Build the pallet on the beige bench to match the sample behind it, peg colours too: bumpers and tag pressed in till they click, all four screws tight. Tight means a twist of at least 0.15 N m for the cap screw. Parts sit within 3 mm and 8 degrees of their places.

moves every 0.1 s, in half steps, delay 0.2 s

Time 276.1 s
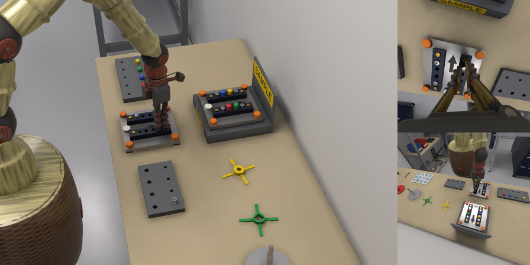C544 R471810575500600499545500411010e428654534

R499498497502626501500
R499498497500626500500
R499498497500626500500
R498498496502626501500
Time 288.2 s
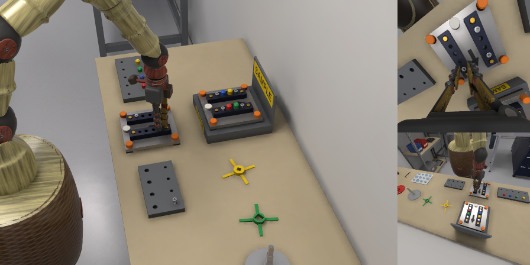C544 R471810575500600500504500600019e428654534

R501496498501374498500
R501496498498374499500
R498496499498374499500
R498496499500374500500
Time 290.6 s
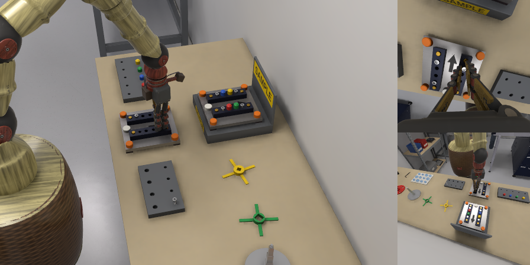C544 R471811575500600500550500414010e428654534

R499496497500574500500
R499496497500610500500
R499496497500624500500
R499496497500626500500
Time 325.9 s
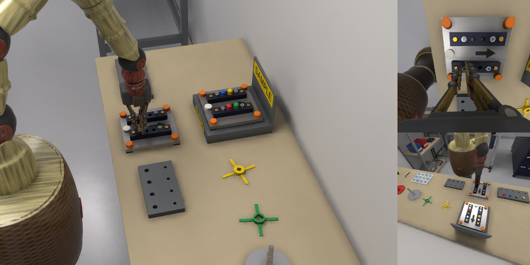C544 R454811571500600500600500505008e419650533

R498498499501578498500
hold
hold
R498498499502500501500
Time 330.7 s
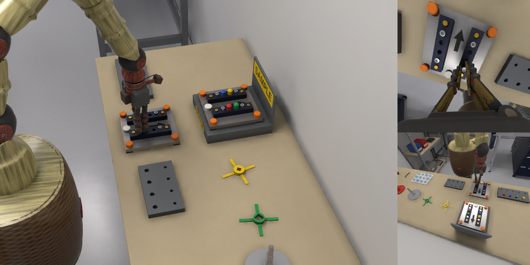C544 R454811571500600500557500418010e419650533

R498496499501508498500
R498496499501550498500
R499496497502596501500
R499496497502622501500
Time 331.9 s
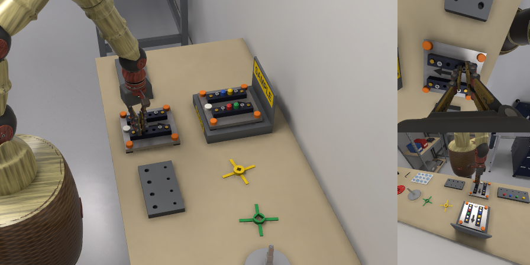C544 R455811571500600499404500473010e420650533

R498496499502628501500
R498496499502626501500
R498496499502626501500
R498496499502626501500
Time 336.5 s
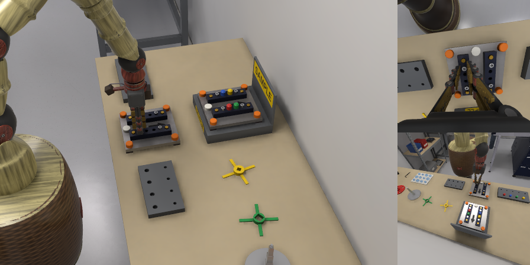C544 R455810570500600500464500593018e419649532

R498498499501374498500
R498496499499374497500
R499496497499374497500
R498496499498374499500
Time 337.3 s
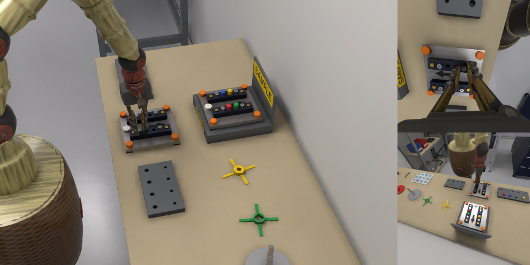C544 R455810571500600500417500444018e419650532

R497496498500374500500
R497496498500374500500
R499498497501374498500
R499500497501374498500
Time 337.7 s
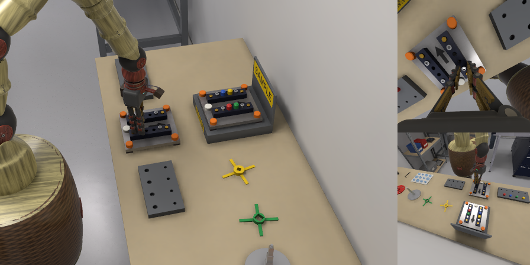C544 R454810571499600500492500400018e419650532

R497498498500400500482
R497498498500448500500
hold
hold
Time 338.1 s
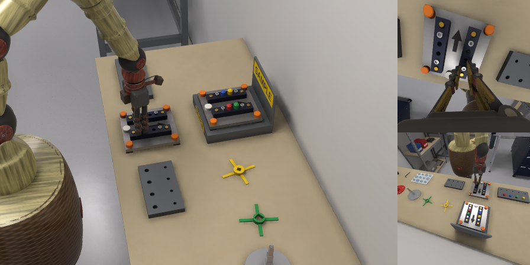C544 R454811571500600500556500417018e419650533

R499496497500500500500
hold
hold
hold
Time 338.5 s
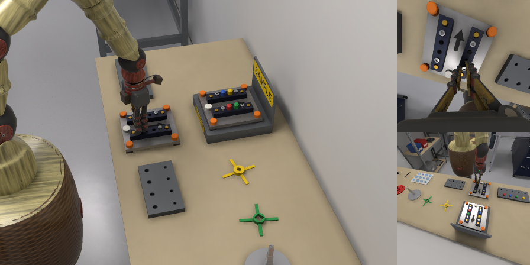C544 R454811571500600500557500418010e419650533

R499496497500526500500
R499496497500574500500
R499496497500612500500
R499496497500624500500
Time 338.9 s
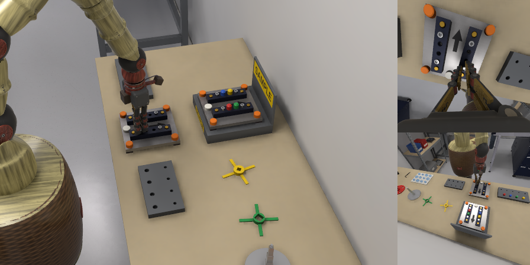C544 R454811571500600500537500407009e419650533

R499496497500626500500
R499496497500626500500
R499496497500628500500
R500496496502626501500
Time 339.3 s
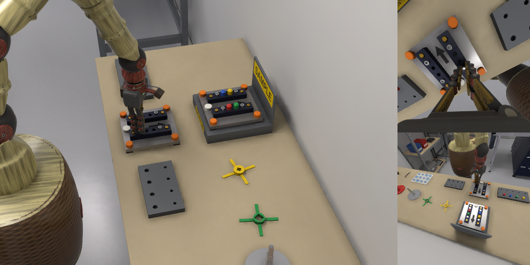C544 R455811571500600500451500413009e419650533

R499496495502626501500
R498496496500626500500
R498496496500626500500
R498496496502628501500
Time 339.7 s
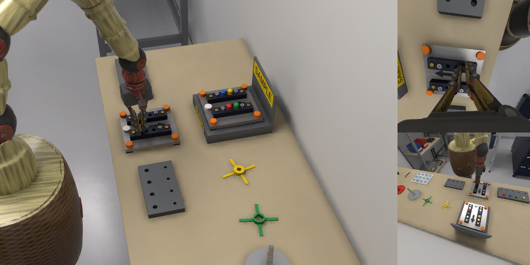C544 R455811571500600500401500484009e419650533

R498496496502628501500
R498496496502626501500
R498496496502626501500
R498496496502626501500
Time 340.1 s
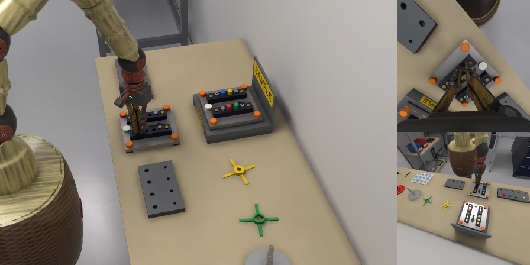C544 R455811571500600500426500567008e419650533

R498496496502626501500
R498496496502626501500
R497496498502628501500
R497496498502628501500
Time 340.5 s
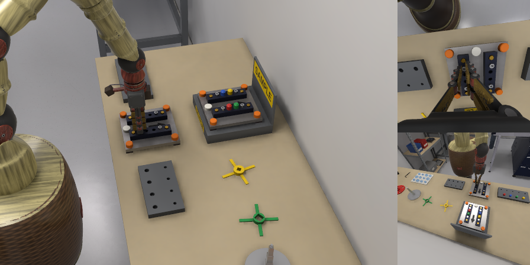C544 R454811571500600500506500600008e419650533

R498496499502626501500
R498496499502626501500
R499496497502626501500
R499496497502626501500
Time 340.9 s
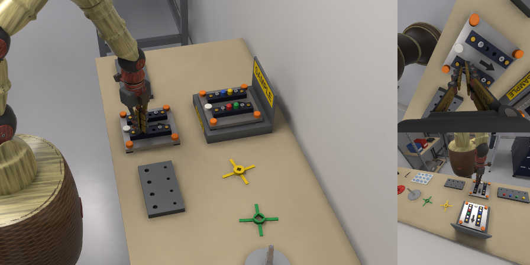C544 R454811571500600500582500557008e419650533

R499496497502626501500
R499496497500628500500
R499496497500600500500
R499496497500552500500
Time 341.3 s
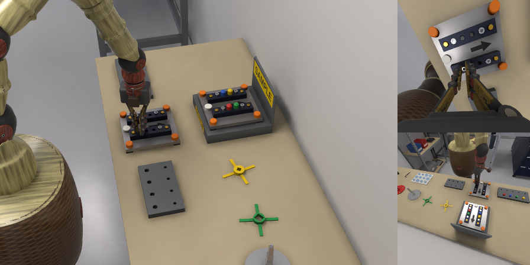C544 R454811571500600500596500472008e419650533

hold
hold
hold
R499496497500500500510
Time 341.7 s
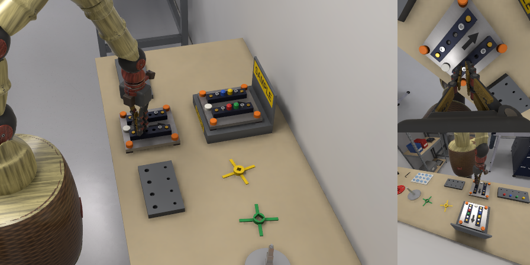C544 R454811571500600500587500450008e419650533

hold
hold
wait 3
R498496499500472500500
R497494498500426500500
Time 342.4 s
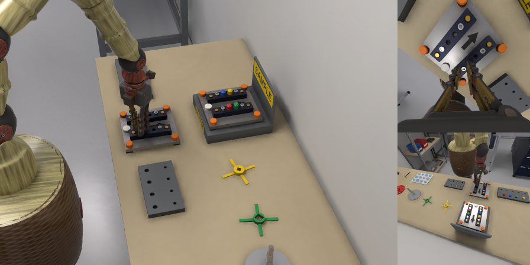C544 R454811571500600500587500450019e419650533

R498494496498390499500
R499496495501378498500
R499496497501376498500
R499496497500376500500
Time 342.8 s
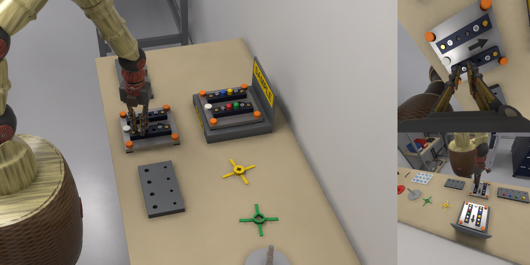C544 R454811571500600499600500503019e419650533

R499496497500376500500
R499496497500376500500
R499496497498374499500
R499496497498374499500
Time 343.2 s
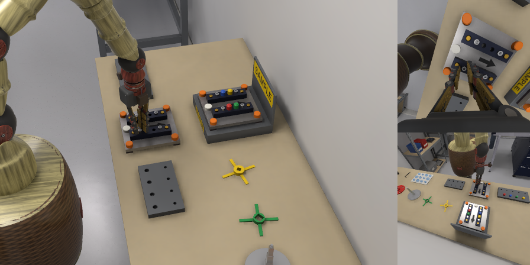C544 R454811571500600500562500579019e419650532

R499498497500376500500
R499498497500376500500
R501496498500376500500
R500496500500376500500
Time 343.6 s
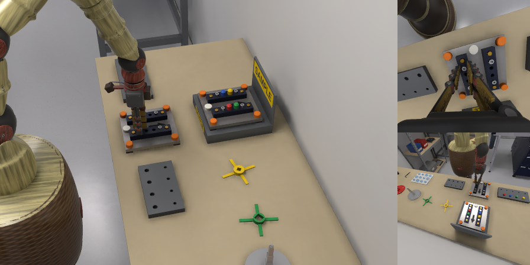C544 R454811570500600500478500598019e419650532

R498498499500376500500
R498498499501376498500
R499498497501402498481
R499498497500448500500
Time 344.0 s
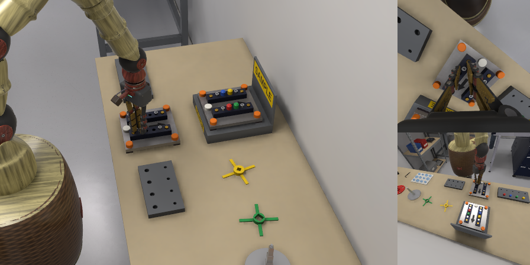C544 R455811571500600500411500545019e419650532

hold
hold
hold
hold
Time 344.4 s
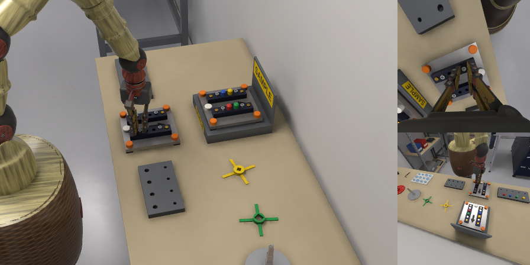C544 R455811571499600500401499513012e420650533

hold
hold
hold
hold
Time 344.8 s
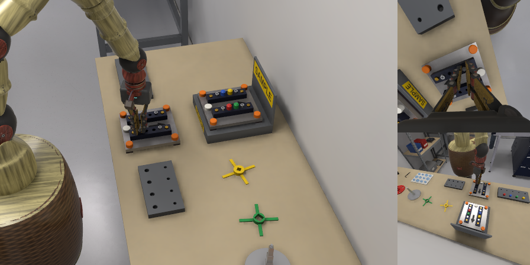C544 R455811571499600500401499513010e420650533

R497496498500548500500
R498498496500598500500
R498498496500624500500
R498498496500624500500
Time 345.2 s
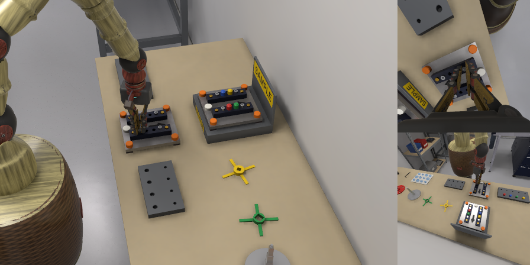C544 R455811571500600500406500534010e419650533

R497498498502624501500
R497498498502624501500
R497498498502624501500
R498498499500624500500
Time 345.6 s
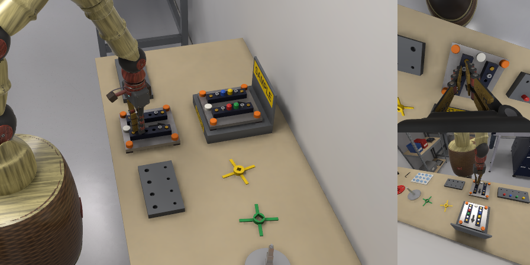C544 R454811571500600500466500594010e419650533

R498498499500626500500
R499498497502626501500
R499496497503624499500
R499496497501624498500
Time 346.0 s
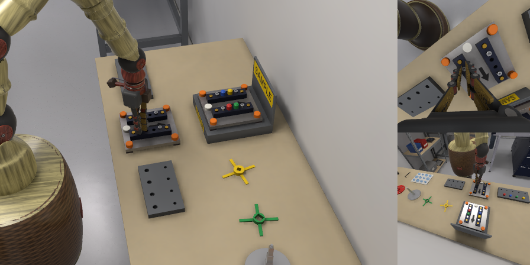C544 R454811571500600499551501586010e420650533

R498496499500624500500
R498496499502624501500
R499496497502626501500
R499496497500618500500
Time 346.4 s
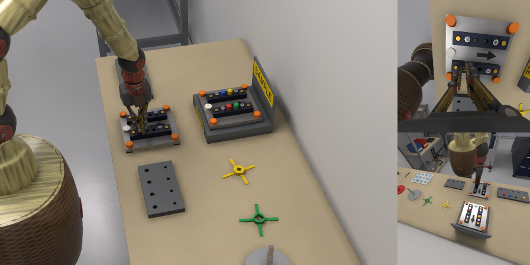C544 R454811571500600500599500516009e419650533

R499496495500578500500
hold
R497496494500506500500
hold
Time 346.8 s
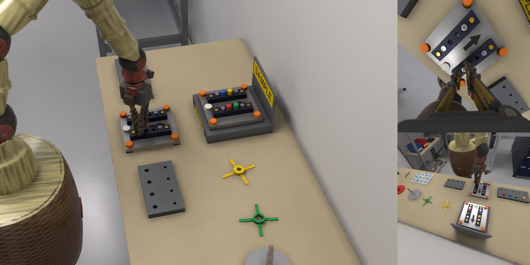C544 R455811571500600501587500451010e419650533

R497496494498500499510
R497496494498500499507
hold
hold
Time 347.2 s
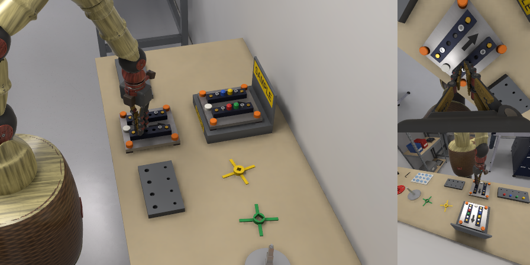C544 R455811571500600501587500450010e419650533

hold
hold
hold
R494488494
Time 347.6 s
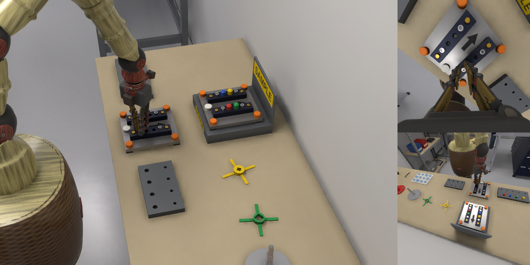C544 R455811571500600501587500450017e419650532

R495478497499494502512
R496468514500478500500
R498466538500456500500
R498474568498430499500
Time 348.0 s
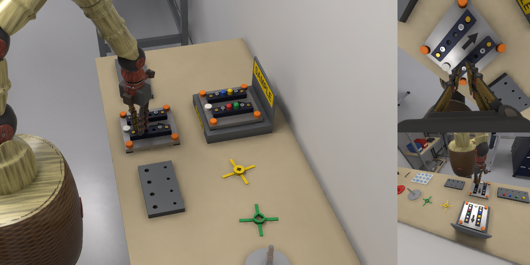C544 R454808571500600500588500452018e418648532

R496482590498408499500
R496490602500398500500
R496494602500396500500
R497496600500396500500
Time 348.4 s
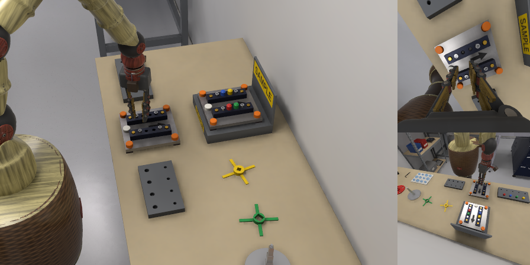C544 R454804586500600499600500503030e416650539

R496496599502396501500
R497496600502398501500
R497496600502398501500
R497498600503398499500
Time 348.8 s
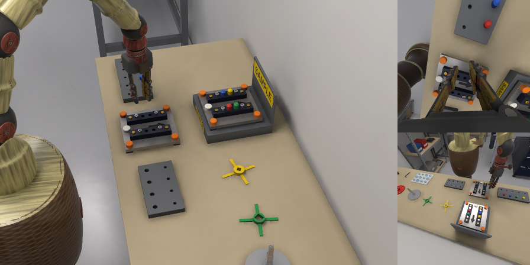C544 R454804608500600499571501570030e416657550

R497502597503400499500
R497510581501412498500
R497516561501430498500
R496518535502452501500
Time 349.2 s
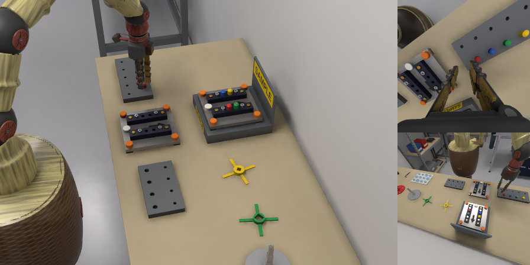C544 R453805628500600499508501600030e416666561

R498514515502472501500
R499508502503488499500
R499500497503496499500
hold
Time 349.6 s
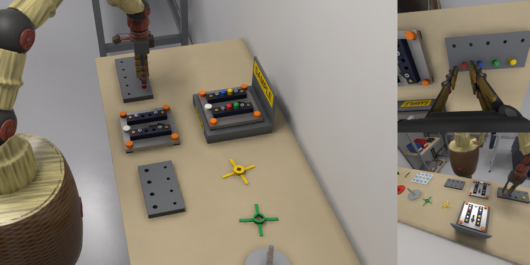C544 R453809635500600499478501597030e416670565

R499496497
hold
hold
hold
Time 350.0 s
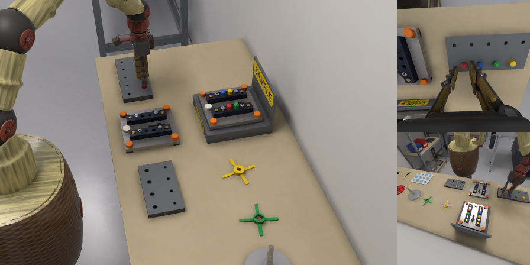C544 R453809635500600500477500597030e417670565

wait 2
R497512498
R497526498
R498528496
R498514499
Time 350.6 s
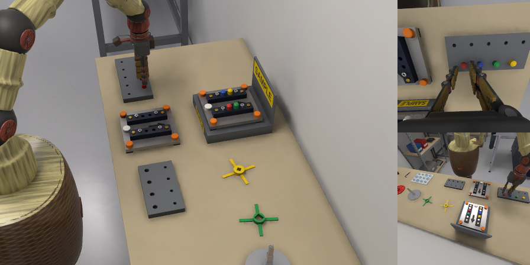C544 R453811635500600500477500597030e417672566

hold
R498498496
hold
R499496497500500500470
